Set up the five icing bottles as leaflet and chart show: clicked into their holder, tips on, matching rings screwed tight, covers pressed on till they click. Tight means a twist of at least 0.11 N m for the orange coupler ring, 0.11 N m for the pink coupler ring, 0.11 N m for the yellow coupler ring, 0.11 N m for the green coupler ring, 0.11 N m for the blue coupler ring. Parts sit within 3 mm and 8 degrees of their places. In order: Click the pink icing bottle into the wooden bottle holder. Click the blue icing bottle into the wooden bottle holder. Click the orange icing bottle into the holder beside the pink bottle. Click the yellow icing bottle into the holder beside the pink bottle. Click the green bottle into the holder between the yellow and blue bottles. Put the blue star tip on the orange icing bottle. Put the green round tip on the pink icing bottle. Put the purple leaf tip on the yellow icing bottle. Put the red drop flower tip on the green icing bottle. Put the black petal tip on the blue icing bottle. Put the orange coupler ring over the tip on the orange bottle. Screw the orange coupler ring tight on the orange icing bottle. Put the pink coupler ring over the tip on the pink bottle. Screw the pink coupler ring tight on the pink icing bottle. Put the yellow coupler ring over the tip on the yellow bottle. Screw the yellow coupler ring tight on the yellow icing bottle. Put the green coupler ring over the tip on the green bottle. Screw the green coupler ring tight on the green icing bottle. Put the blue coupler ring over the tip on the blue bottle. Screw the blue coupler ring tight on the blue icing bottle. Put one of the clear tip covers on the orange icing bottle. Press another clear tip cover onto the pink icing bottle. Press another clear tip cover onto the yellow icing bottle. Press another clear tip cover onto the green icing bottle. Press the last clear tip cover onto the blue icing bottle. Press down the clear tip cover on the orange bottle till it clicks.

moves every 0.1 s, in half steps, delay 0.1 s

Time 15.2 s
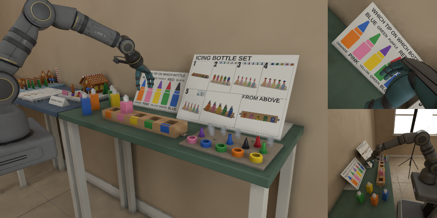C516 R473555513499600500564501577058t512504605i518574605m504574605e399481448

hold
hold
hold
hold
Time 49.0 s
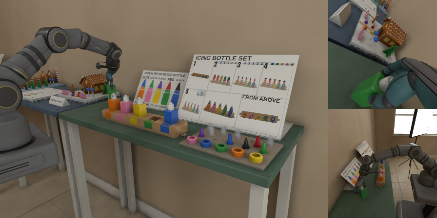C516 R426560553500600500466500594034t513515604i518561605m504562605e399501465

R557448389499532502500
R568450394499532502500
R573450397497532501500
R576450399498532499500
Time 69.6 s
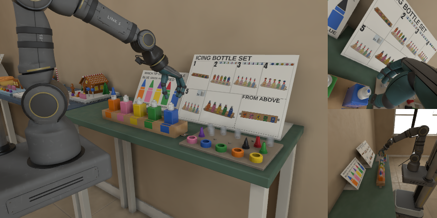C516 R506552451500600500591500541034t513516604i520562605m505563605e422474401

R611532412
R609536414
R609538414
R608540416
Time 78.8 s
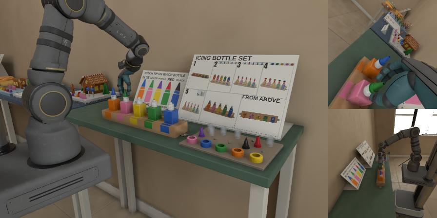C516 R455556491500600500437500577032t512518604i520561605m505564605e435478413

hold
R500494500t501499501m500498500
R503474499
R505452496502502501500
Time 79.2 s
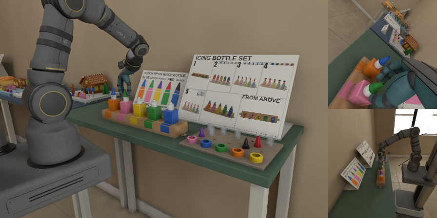C516 R455556491500600500437500577033t512517604i520562605m505562605e435478413

R529442478502506501500
R560448456502510501500
R589470434500512500500
R605490421499512502500
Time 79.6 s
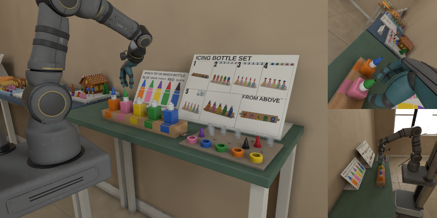C516 R461547487500600501440499580033t513517605i520562605m505562605e433477410

R610504417499512502500
R613512416500514500500
R613514416498514499500
R613516416498514499500
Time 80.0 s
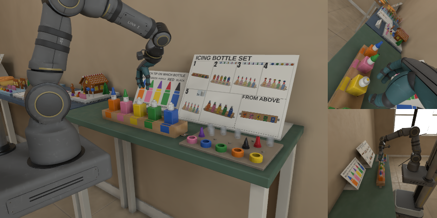C516 R479547473499600501446499584033t513517605i520562605m505562605e436477408

R611516415498512499500
R611516415500512500500
R611516415500512500500
R610518417500514500500
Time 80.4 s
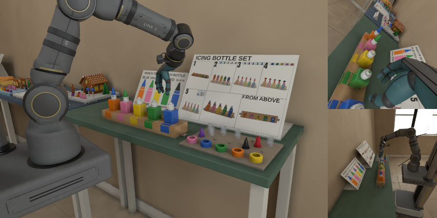C516 R499550459499600501452499588033t513517605i520562605m505562605e444480408

R605534421498514499500
R596554427498514499500
R585578436498512499500
R572594445500512500500
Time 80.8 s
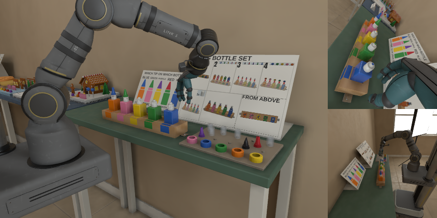C516 R516556445499600500460500591033t513517605i520562605m505562605e456486407

R559592455501510498500
R546580463501510498500
R529552478
hold
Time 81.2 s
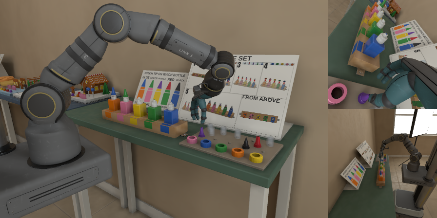C516 R526571438499600501465499594033t513517605i520562605m505562605e466494406

R504508498
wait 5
R499498502
hold
hold
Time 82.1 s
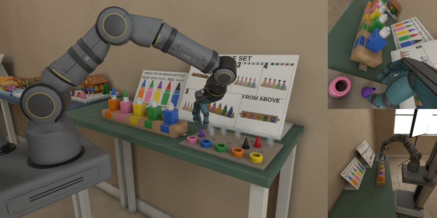C516 R527574437500600501466499594033t513517605i520562605m505562605e468496406

hold
R500514500
R500528500t500504500i500497500m500498500
R500540500t500506500i500495500m500496500
R502540501498500499500t500508500i500493500m500493500
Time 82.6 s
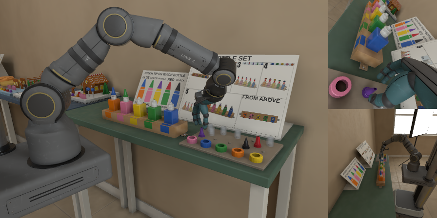C516 R527575437500600501466499594032t513517605i520562605m505562605e468496406

R502528501t500508500i500489500m500489500
Rt500505500i500495500
R500504500t500505500i499494500m500495500
Rt500502499i499498500m500500499
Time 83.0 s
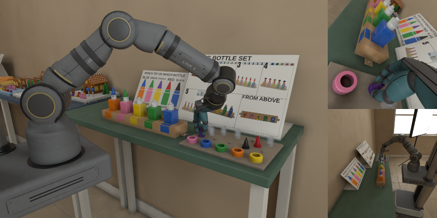C516 R527581437500600500466500594014t513526605i521552605m505552605e470498406

Rt500507498i499496499m500498499
Rt500510496i499494498m500496498
Rt500507498i500496498m500497499
R500496500m500496499
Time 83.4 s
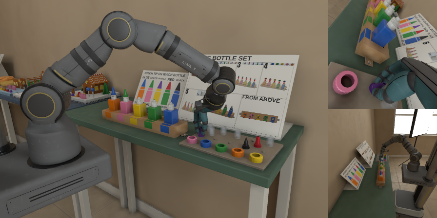C516 R527581437500600500466500594009t513529604i520549605m506551605e470498406

R500476500i499497499
R496452502
R484424513500498500500
R467408524500496500500
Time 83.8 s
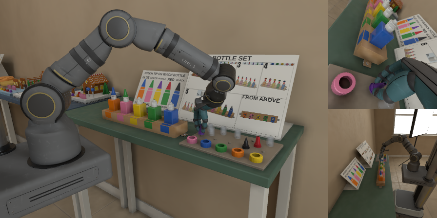C516 R527578437500600500466500594008t513529604i520549605m506551605e469497406

R451402537499494502500
R439402546499494502500t501507498m499495498
R430408552501492503500t502508498i500496499m499495497
R425416556502492501500t502509497m499494497
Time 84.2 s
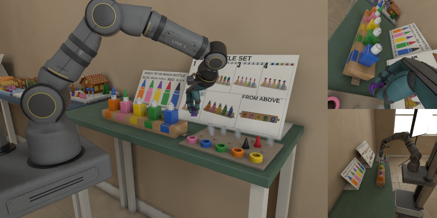C516 R520562443500600499463501593008t513529604i520549605m506551605e460489406

R416440562
R407464568500494500500
R400484575499494502500i499495498
R397494576499494502500
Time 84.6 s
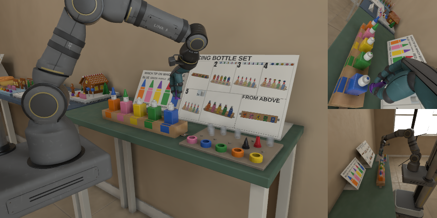C516 R506550453500600500460500592007t514530604i520549605m505550605e448481407

R397498576501494503500
R398500574502494501500
R398502574502492501500
R402504572
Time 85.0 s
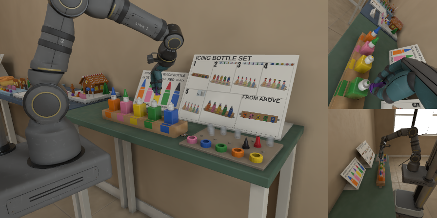C516 R490550464500600500457500590007t514530604i520548605m505550605e438478407

R416508562500494500500
R436510546t500508498i499496499m500494497
R462508528
hold
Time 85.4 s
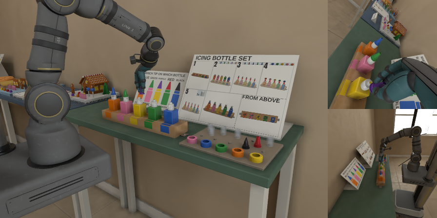C516 R473551477500600500454500589007t514530604i520549605m505550605e433476407

hold
Rt499505498i499498499m500495497
hold
hold
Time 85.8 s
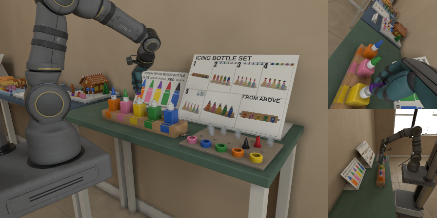C516 R471551479500600500453500588007t513530604i520548605m505550605e432476407

Rm500495498
hold
R503500499
hold
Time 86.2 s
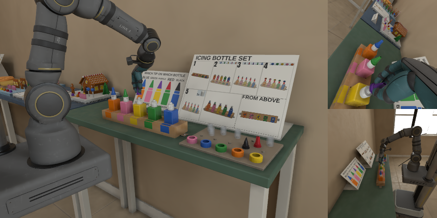C516 R471551479500600500453500588008t513529604i520548605m505550605e433476407

hold
R501506498
R501510498
R501516498
R501516498
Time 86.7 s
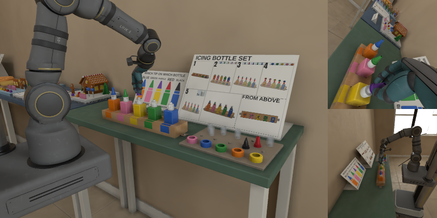C516 R471552479500600500453500588008t513529604i520548605m505550605e433476408

R501516498
R501514498t501504499m500496498
R501512498t500501500i500499500m500499500
Rt500499500i500501500m500501500
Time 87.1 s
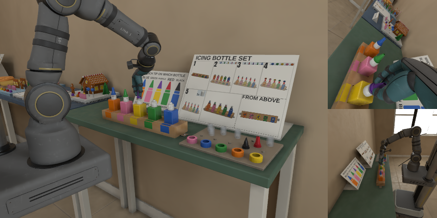C516 R471555478500600500453500588008t513529604i520548605m505550605e434477408

Rt500499500i500502500m500502500
R502502501t500498500i500502500m500502500
Rt500497500i500503500m500503500
R502500501t500494500i500507500m500506500
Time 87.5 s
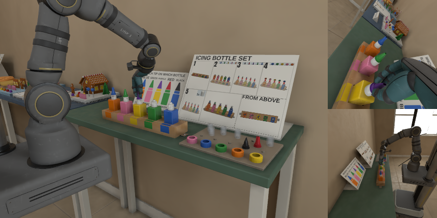C516 R471556478500600500453500588011t513528604i520550605m505551605e434477408

Rt500491500i500512500m500509500
Ri500509500
Rt500495500m501505500
Rt500497500
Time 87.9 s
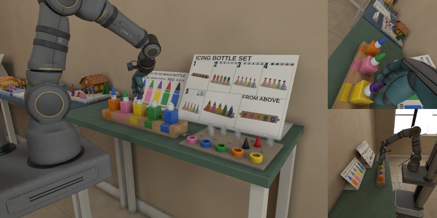C516 R471556478500600500453500588028t512519604i520560605m505560605e434477408

R501498498
R501494498
R501476498500502500500
R507456497500506500500
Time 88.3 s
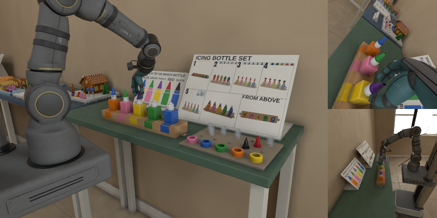C516 R471556478500600500453500588033t512517604i520561605m506562605e434477408

R529448481500512500500
R560454460502518501500
R589474441502524501500
R604494430500528500500
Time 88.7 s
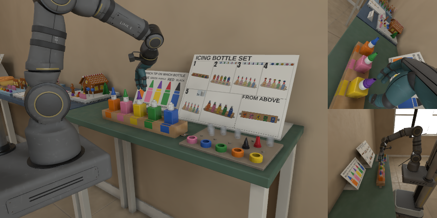C516 R477548474500600500460500592033t512517604i520561605m506562605e432476406

R609510426500528500500
R610518424500528500500
R612520425500528500500
R611522427498530499500
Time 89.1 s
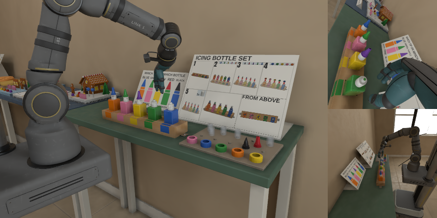C516 R495549462499600501476499597033t512517604i520561605m506562605e437477406

R609522426498530499500
R608524427500528500500
R606530426500528500500
R608536427500528500500
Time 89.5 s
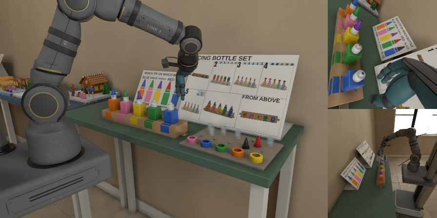C516 R514553449499600501493499600033t512517604i520561605m506562605e446480406

R605538428498530499500
R605540428498530499500
R604540430499528497500
R604542430501528498500
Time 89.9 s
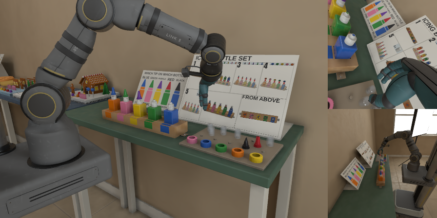C516 R532559437499600500510500599033t512517604i520561605m506562605e458487405

R606542431501528498500
R607542429500530500500
R604540430498530499500
R601540430499528497500
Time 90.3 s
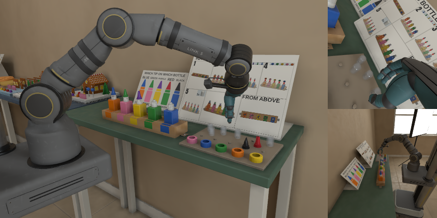C516 R550567425499600500526500596033t512517604i520561605m506562605e470497402

R590534440499524497500
R575528451501518498500
R549518470
R523508487501506498500
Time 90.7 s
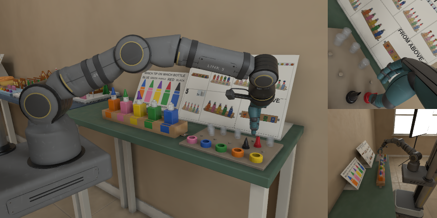C516 R565572415499600500539500592033t512517604i520561605m506562605e480513397

R508502496
hold
hold
hold
hold
